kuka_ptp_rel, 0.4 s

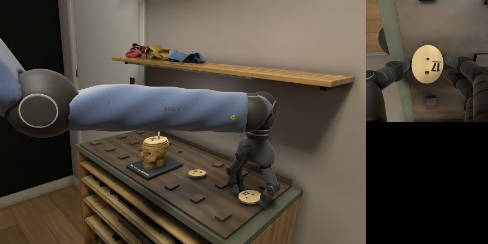R joints 35 25 31 49 -35 -89 -74, 811 -775 34, 2 0 -100, 35 93 0, 62, tips 0 -43 177, 15 41 178, -15 42 178. Torso joints 946. Base. Camera 121 -930 441, 83 48 -28, 50 -86 4

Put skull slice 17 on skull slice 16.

PTP_REL {A1 -0.02, A2 -0.02, A3 0.03, A4 0.06, A5 -0.02, A6 -0.03, A7 0.01}
GRIP(39.5)
SET_thumb({thumb_x 0.0, thumb_y 4.4, thumb_z -0.3})
SET_index({index_x 0.0, index_y -5.5, index_z 0.1})
SET_middle({middle_x 0.0, middle_y -5.5, middle_z 0.1})
